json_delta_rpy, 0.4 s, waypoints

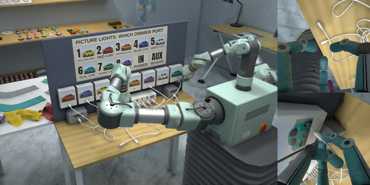R 650 -169 129, 62 12 -77, -78 17 -60, 15, tips 0 28 101, 9 1 146, -9 1 146. L 391 397 169, 0 1 -100, 99 11 0, 28, tips 0 22 132, 19 -11 133, -18 -11 133. Base. Camera -649 927 924, 76 -46 -47, -51 -86 0

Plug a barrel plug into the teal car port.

{"right": {"position": {"x": -1.2, "y": 0.1, "z": 0.9}, "grip": 0.17, "thumb": {"thumb_x": 0.0, "thumb_y": 0.1, "thumb_z": -0.1}, "index": {"index_x": 9.1, "index_y": 4.5, "index_z": -1.1}, "middle": {"middle_x": -8.9, "middle_y": 4.6, "middle_z": -1.1}}, "left": {"position": {"x": -0.2, "y": 0.0, "z": 0.1}, "grip": 0.20, "thumb": {"thumb_x": 0.0, "thumb_y": -0.1, "thumb_z": 0.0}, "index": {"index_x": -0.4, "index_y": 0.4, "index_z": -0.7}, "middle": {"middle_x": -0.2, "middle_y": -0.2, "middle_z": 0.2}}}
